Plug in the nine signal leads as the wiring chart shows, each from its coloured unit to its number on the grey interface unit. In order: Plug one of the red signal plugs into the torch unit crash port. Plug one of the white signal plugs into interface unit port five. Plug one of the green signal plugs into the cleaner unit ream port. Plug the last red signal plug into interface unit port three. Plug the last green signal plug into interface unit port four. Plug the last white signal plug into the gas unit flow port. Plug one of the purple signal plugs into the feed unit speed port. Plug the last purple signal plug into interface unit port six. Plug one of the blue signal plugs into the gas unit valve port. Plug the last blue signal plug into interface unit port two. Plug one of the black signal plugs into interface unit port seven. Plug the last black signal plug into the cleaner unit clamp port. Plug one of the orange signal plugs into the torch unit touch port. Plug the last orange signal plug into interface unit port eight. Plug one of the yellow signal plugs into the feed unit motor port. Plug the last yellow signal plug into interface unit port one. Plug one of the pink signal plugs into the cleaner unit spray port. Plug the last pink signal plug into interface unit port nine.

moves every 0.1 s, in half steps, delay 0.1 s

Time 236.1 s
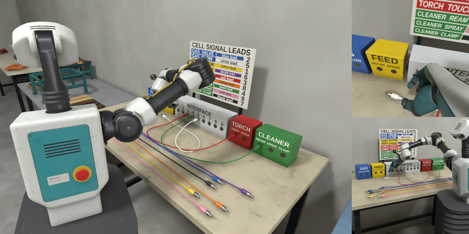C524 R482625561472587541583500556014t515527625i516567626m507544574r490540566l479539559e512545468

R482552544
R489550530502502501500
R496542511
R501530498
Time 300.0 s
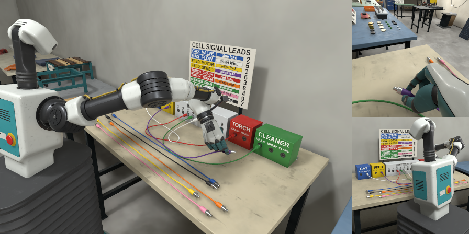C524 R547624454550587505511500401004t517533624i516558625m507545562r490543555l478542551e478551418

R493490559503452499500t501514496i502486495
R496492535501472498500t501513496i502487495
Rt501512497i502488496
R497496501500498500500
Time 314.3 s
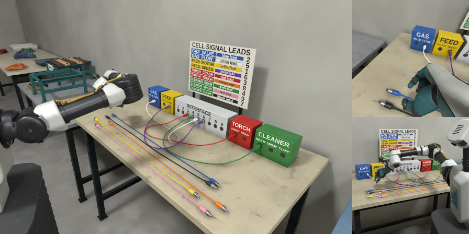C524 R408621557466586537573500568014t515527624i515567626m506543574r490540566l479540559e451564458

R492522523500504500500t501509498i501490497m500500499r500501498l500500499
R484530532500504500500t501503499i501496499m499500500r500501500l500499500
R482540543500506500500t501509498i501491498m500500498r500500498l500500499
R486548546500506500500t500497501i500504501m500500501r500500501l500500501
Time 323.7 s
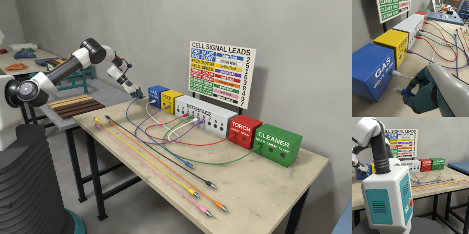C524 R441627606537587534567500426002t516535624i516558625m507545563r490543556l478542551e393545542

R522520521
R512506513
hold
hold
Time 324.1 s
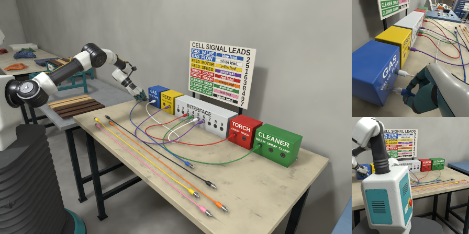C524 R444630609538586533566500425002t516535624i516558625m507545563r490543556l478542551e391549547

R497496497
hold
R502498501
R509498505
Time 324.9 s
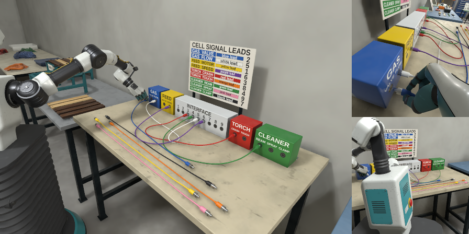C524 R447631611538586533566500425002t516535624i516558625m507545563r490543556l478542551e391551548

R502496501
R503496499
R502496501
R502496501
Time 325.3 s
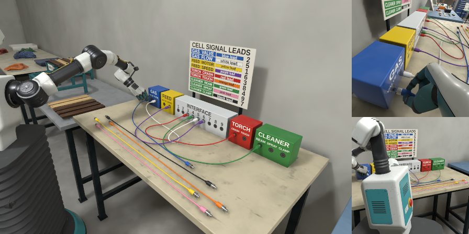C524 R447631612538586533566500425002t516535624i516558625m507545563r490543556l478542551e391551549

hold
hold
hold
R500494500
R502494501
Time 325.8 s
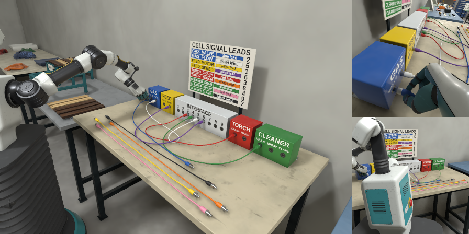C524 R448631612538586533566500425002t515535624i516558625m507545563r490543556l478542551e391552549

hold
hold
R498496499500500500500
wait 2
R497496503500506500500t505529487i506471485
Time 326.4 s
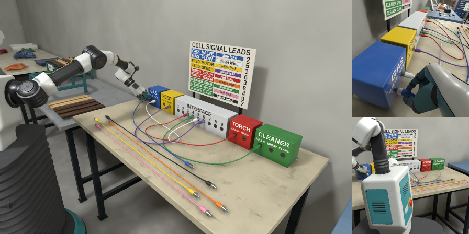C524 R448631612538587533566500425002t515535624i516559625m507545563r490543556l478542551e391552549

R495498507500512500500t505531486i506470484
R498500506t506532485i507468483
R504500501500500500500t505532485
R510498497502494501500
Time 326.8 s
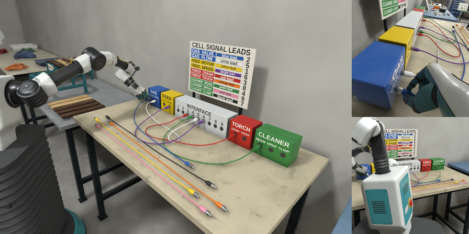C524 R448631613539587531562500422001t515536624i516558625m507545563r490543556l478542551e389554552

R510498497
R504498499501502498500
R500498506501512498500
R498498510500518500500
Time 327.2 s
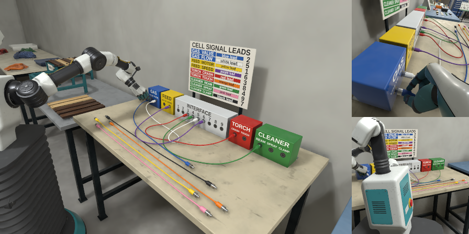C524 R449631613540587530561500421001t513536624i516558625m507545563r490543556l478542551e389555552

R498496512500516500500
R501494509500506500500
R507494505501494498500t509531485
hold
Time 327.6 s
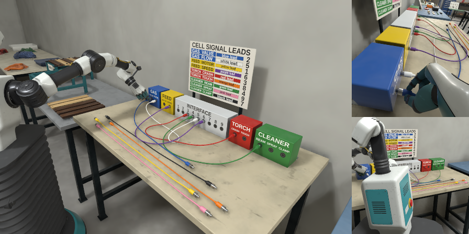C524 R449631614541587528556500417000t513537624i516559625m507545563r490543556l478542551e388557555

hold
R503496503502498501500
hold
hold
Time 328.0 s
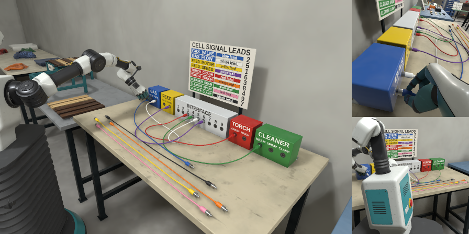C524 R449631614540587528558500418000t513536624i516558625m507545563r490543556l478542551e388557554

hold
R506496502503494499500
R508496501503492499500
R509496503501498498500
R505498508501506498500t511531485
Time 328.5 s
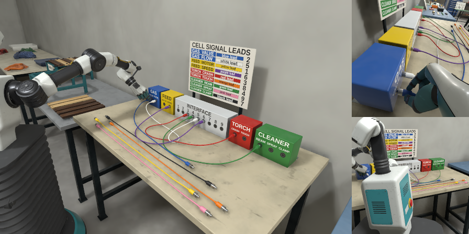C524 R449630613540587530560500420000t513536624i516558625m507545563r490543556l478542551e389556553

R502500511501510498500
R502502511503510499500
R504502506502502501500
R506502500502494501500
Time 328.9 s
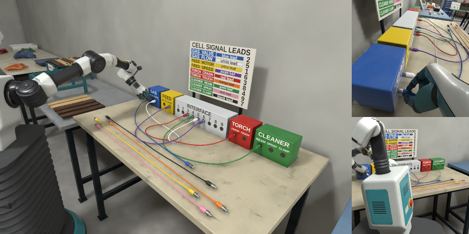C524 R449631615542587527555500416000t513537624i516559625m507545563r490543556l478542551e387559556

R510502497501488498500
R511502498501488498500
R508500501500496500500
R505498504500504500500
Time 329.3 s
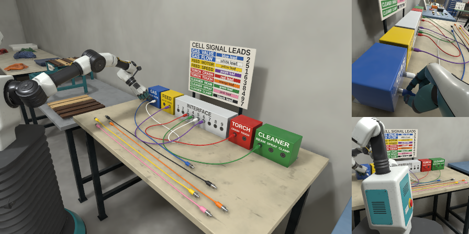C524 R450631614540587530560500420001t514536624i516558625m507545563r490543556l478542551e389557554

R502498505501506498500
hold
hold
hold
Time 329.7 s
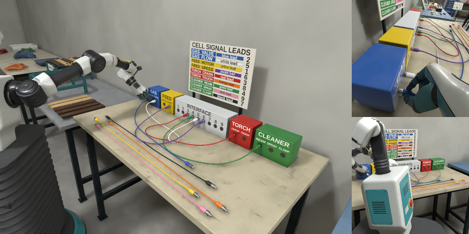C524 R450631614541587528558500418000t514536624i516558625m507545563r490543556l478542551e388558555

hold
R503498499500500500500t506517494i503483493
R499498496t500499500i500499500
Rt500498500i500502500
R498496495t500496500i499504500
R495478492t501492500i499508500m500500502r500499502l500499501
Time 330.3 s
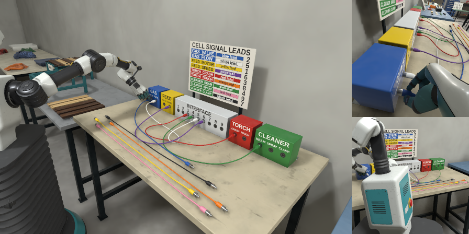C524 R450631614541587528558500418005t513533624i516560625m507545563r490543556l478542551e388557554

R488456485500498500500t502492500i499509500m500498506r500496503l501498505
R477440477500492500500t502495500i500504500m500499504r500499505l500499503
R471438464500488500500t501499500m500499507r500499503l501498505
R484452445502500501500m500501504r500501505l500499504
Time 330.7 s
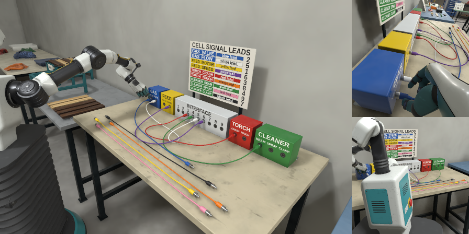C524 R447623611539587530561500421015t515526624i515568625m507544567r490541560l478541555e391547547

R505472427504518501500r500499505
R531494414504544501500m499500502r500499505
R547506406502562501500m499500502r500500502l501500501
R547510404499572502500r500500501l501500501
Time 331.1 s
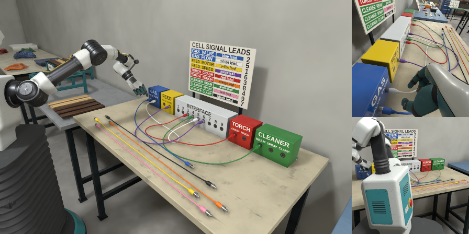C524 R450618596544586525545503411014t515527624i515567625m506544572r490540565l478539558e398546537

R542510402499574502500m500500502
R532508399498574499500
R526508399496570499500
R518504409496562499500
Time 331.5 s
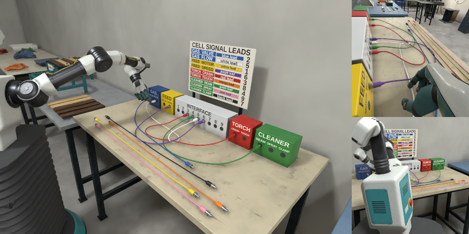C524 R458621575550587500496502400014t515527624i515567625m506544574r490540566l479539559e404554535

R513498428496550499500
R504496459498528499500
R498496482
R496496494500502500500
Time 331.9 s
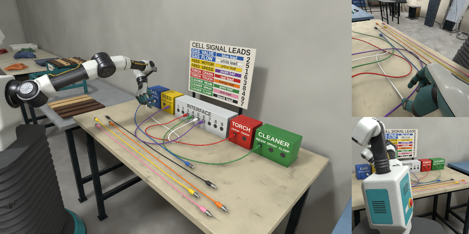C524 R461622563547587484467501405014t515527624i515567625m506544574r490540566l479539559e406558532

hold
hold
B500499497
B500496487
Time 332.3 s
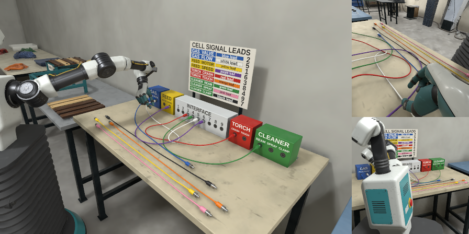C524 R461622563547587484467500406014t515527624i515567625m506544574r490540566l479539559e407558532

B500491472
B500486458
B500482446
B499479436
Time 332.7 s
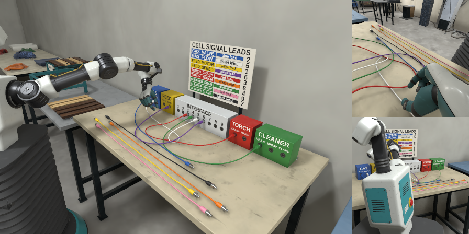C524 R472622547546586479458500409014t515527624i515567625m506544574r490540566l479539559e417558520

B499477428
B499476425
B499476425
B499477427
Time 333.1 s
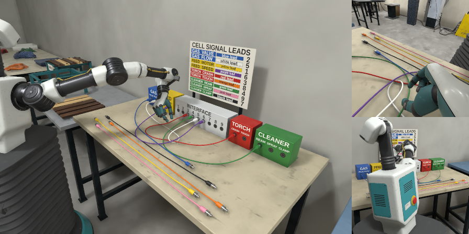C524 R492622508540587470440500420014t515527624i515567625m506544574r490540566l479539559e433558492

B499479433
B499481441
B500485454
B500489466
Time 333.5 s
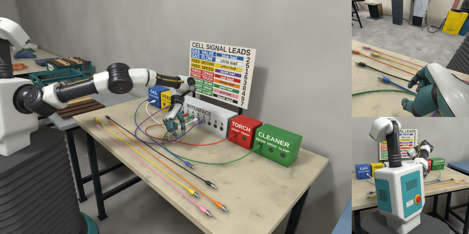C524 R503622471534587464427500432014t515527624i515567625m506544574r490540566l479539559e441558467

B500494482
hold
hold
hold
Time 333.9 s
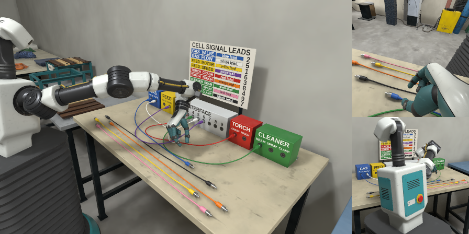C524 R504622461533587462424500436014t515527624i515567625m506544574r490540566l479539559e442558463

hold
hold
R504516482t500503500i500497500
R511534470t501513497i501487497m500500498r500500498l500500499
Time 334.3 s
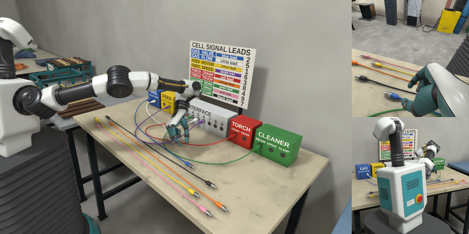C524 R504622461533587462424500436014t515527624i515567625m506544574r490540566l479539559e442559463

R517548459t500505499i500495499m500499500r499500500l500499500
R519550460t501515496i502486496m500500498r500500498l500500498
R513548469t500494502i499506502m500500502r500500501l500500501
R504542482i499507502
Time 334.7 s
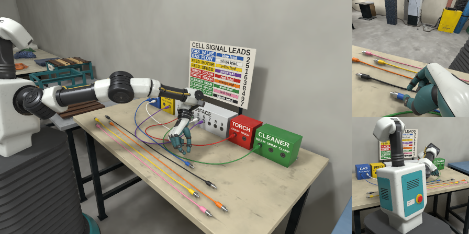C524 R509633453532587462423500436000t516538622i517555623m506543573r490540565l479539558e444566463

R498532493m500500502
R497522497
R496516499
R496514499
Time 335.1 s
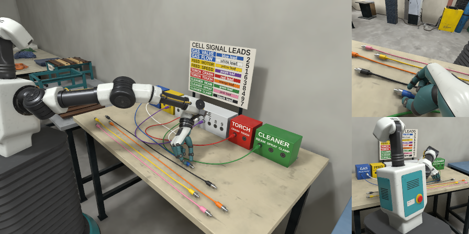C524 R509640452532586462423500436010t515529624i515564625m506544575r490540566l479539560e445570464

R496508499
hold
Rt499499500
Rt498499500
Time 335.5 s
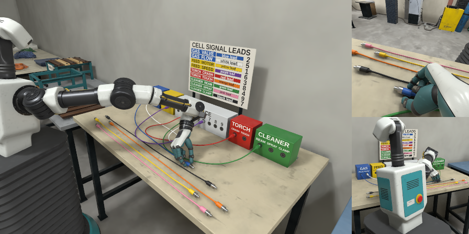C524 R509641452533586462424500435010t516529624i515565625m506544575r490540566l479539560e445570465

hold
Rt499504500i500496500
hold
Ri500495500
Rt499505500i500494500
hold
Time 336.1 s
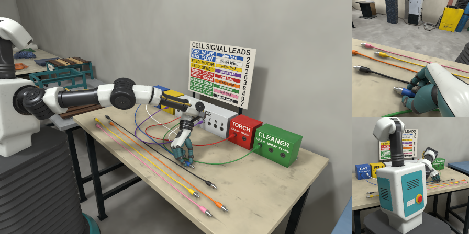C524 R509641452533586462424500436006t516532624i516562626m506544575r490540566l479539560e445570465

Rt499500500i500497500
Rt500508497i502490496m500500499r500500499l500500499
Rt501517493i503481492m500500497r500500497l501500497
Rt502524490i504476489
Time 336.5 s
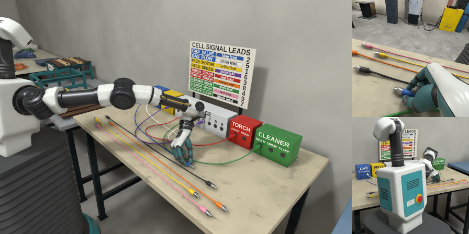C524 R509641452533586462424500436003t516533624i516559626m506544574r490540565l478539559e445570465

Rm500500497r500500497
R494498498m500500497r500500497l501500498
Rm500500497l500500498
R493496495m500500497r500500497l500500498
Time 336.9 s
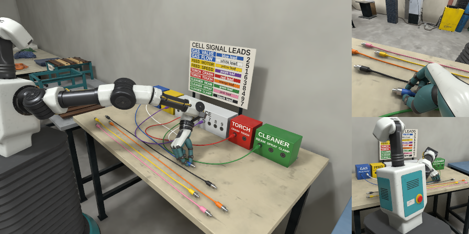C524 R510642452533586462424501435002t516535624i520559626m506544570r490540562l479539556e445570465

Rm500500497r500500497l500500498
R494494498
Rt503522491m500500497r500501498l500501498
Rt503519493i499480491m500500497r500501498l500501498
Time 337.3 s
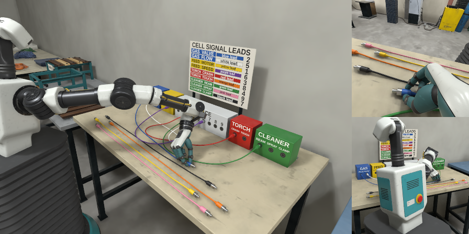C524 R510641452533587462424500436002t515535623i520559626m506544567r490540559l479539553e445570465

Rt504511497i498487495
Rt504509498i500490497m500501498r499501498l500501499
Ri502490497m500501498l500501499
Rt501511497r499502499
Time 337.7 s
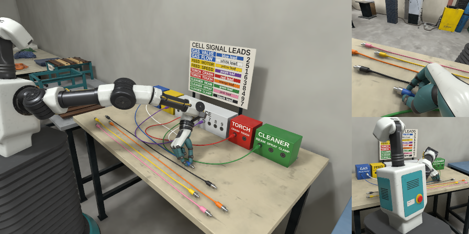C524 R510641452532587462424500436003t518534624i516559625m506544564r490541556l478541552e445570465

Rl500501499
hold
R493494495
hold
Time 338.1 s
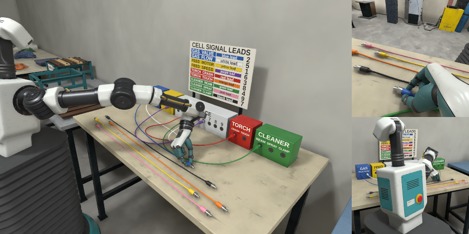C524 R509641452533587462424500435003t518534624i516559626m506545562r490543556l478542551e445570465

hold
R494496498
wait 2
R494474498
R496450501500498500500
